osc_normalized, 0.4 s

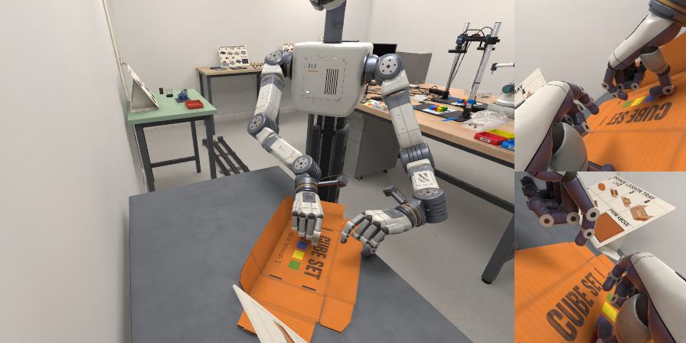R 700 176 866, 46 16 -87, 80 35 49, 20, tips 5 23 105, 17 72 107, 6 43 74, -10 40 66, -21 39 60. L 676 271 886, 51 -42 -75, -55 51 -66, 44, tips 7 -6 119, 15 -86 120, 6 -44 75, -10 -40 66, -22 -39 60. Camera 1233 313 1367, -77 -43 -47, -48 88 -1

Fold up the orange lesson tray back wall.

[0.000, 0.000, 0.000, 0.000, 0.000, 0.000, 0.39, 0.000, 0.000, 0.000, 0.000, 0.000, 0.000, 0.000, 0.000, 0.000, 0.000, 0.000, 0.000, 0.000, 0.000, 0.000, 0.000, -0.011, 0.070, -0.015, -0.008, 0.002, 0.43, 0.016, -0.008, -0.006, 0.000, 0.000, 0.000, 0.000, 0.000, 0.000, 0.000, 0.000, 0.000, 0.000, 0.000, 0.000]
